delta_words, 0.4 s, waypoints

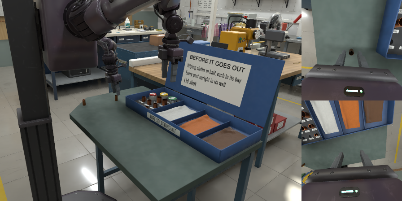R 81 280 952, -1 100 0, 49 0 -87, 53. L -191 507 1373, 14 98 10, 61 0 -80, 36. Base. Camera 562, 1 37 93, 100 -3 0

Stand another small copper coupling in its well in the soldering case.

R right 0 L down 24 tipaway 0 B500500500
